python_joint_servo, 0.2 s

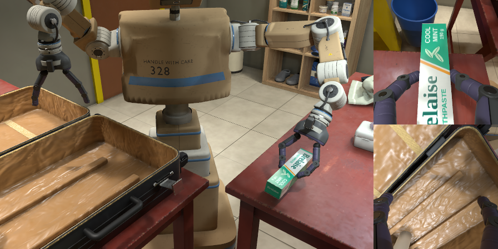R joints 161 35 -141 101 -79 47 46, 370 -360 237, 0 0 -100, 0 100 0, 126, tips 0 -74 146, 0 74 147. L joints 116 48 -130 81 -23 28 -171, 573 283 85, 40 -56 -73, -69 -70 16, 38, tips 0 26 146, 0 -29 146. Torso joints 345. Camera 1359 -72 689, -87 7 -49, 9 100 -1
right.servo_j([2.802, 0.611, -2.458, 1.754, -1.386, 0.826, 0.802])
right.gripper.move(0.126)
right.move_thumb(0.000, -0.074, 0.146)
right.move_index(0.000, 0.074, 0.147)
left.servo_j([2.022, 0.836, -2.261, 1.413, -0.402, 0.490, -2.987])
left.gripper.move(0.038)
left.move_thumb(0.000, 0.026, 0.146)
left.move_index(0.000, -0.029, 0.146)
torso.move(0.345)

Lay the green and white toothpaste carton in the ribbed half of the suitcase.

left.servo_j([2.061, 0.805, -2.232, 1.469, -0.437, 0.445, -2.926])
left.gripper.move(0.023)
left.move_thumb(0.000, 0.010, 0.141)
left.move_index(0.000, -0.005, 0.138)
